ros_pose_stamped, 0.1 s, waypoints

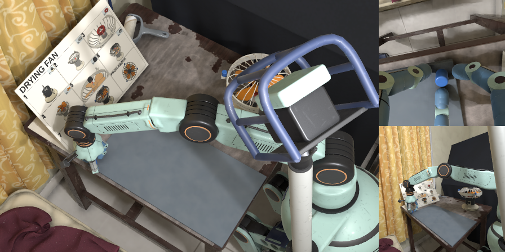R 550 373 26, 0 0 -100, 83 -55 0, 30, tips 0 -23 147, 19 12 146, -20 12 147. Base. Camera -200 739 1664, 32 -35 -88, -76 -65 -2
pose: {position: {x: 0.5503, y: 0.3729, z: 0.0256}, orientation: {x: -0.882, y: -0.472, z: 0.000, w: 0.001}}
gripper: {position: 0.0298}
thumb: {thumb_x: 0.0000, thumb_y: -0.0229, thumb_z: 0.1466}
index: {index_x: 0.0194, index_y: 0.0116, index_z: 0.1462}
middle: {middle_x: -0.0201, middle_y: 0.0116, middle_z: 0.1467}
base: {forward: 0.0000, left: 0.0000, turn_left: 0.000}

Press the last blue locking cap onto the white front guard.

pose: {position: {x: 0.5496, y: 0.3727, z: 0.0260}, orientation: {x: -0.881, y: -0.472, z: -0.001, w: -0.001}}
gripper: {position: 0.0205}
thumb: {thumb_x: 0.0000, thumb_y: -0.0180, thumb_z: 0.1466}
index: {index_x: 0.0165, index_y: 0.0096, index_z: 0.1462}
middle: {middle_x: -0.0161, middle_y: 0.0086, middle_z: 0.1467}
base: {forward: 0.0004, left: -0.0001, turn_left: 0.000}
